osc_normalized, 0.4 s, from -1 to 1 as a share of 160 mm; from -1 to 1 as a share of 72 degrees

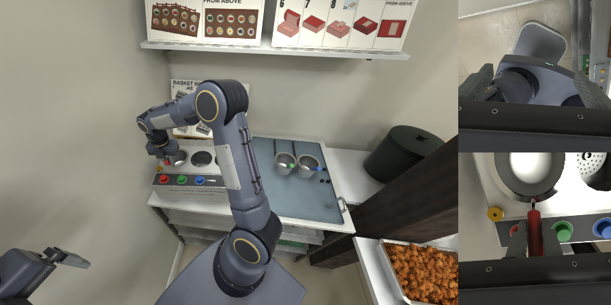R 516 -205 207, 0 0 -100, -75 -66 0, 18. L 251 157 383, 0 0 -100, 34 -94 0, 110. Base. Head -47 48. Camera 26 -58 766, 45 -49 -74, -73 -68 0

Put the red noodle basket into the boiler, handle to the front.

[-0.003, -0.006, -0.019, 0.000, 0.000, 0.000, 1.00, 0.000, 0.000, 0.000, 0.000, 0.000, 0.000, -1.00, 0.000, 0.000, 0.000, 0.000, 0.000]
